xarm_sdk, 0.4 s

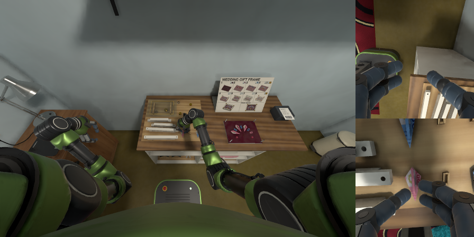R 523 -41 862, 0 0 -100, 0 -100 0, 10, tips 0 -14 145, 12 13 146, -12 13 147. L 401 470 1063, 0 0 -100, 100 0 0, 34, tips 0 26 145, 12 -25 146, -12 -25 146. Base. Head 0 57. Camera 125 1 1685, 53 0 -85, 0 -100 0
right.set_servo_cartesian([523.5, -41.5, 861.8, 179.9, 0.1, -0.1])
right.set_gripper_position(68)
right.move_thumb(0.0, -13.9, 145.2)
right.move_index(11.5, 13.3, 146.3)
right.move_middle(-11.5, 13.1, 146.8)
left.set_servo_cartesian([400.7, 469.9, 1063.0, 179.8, -0.1, 90.2])
left.set_gripper_position(230)
left.move_thumb(0.0, 26.0, 145.3)
left.move_index(11.5, -25.3, 146.3)
left.move_middle(-11.5, -25.1, 146.4)
base.move(0.0, 0.0, 0.0)
head.move(-0.1, 57.4)

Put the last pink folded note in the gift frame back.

right.set_servo_cartesian([525.0, -39.1, 835.5, 179.8, 0.2, -0.4])
right.move_thumb(0.0, -13.4, 145.2)
right.move_index(11.5, 12.8, 146.3)
left.set_servo_cartesian([400.8, 469.9, 1063.0, 179.8, -0.2, 90.2])
left.set_gripper_position(232)
left.move_thumb(0.0, 26.2, 145.1)
left.move_index(11.5, -25.3, 146.4)
left.move_middle(-11.5, -25.2, 146.3)
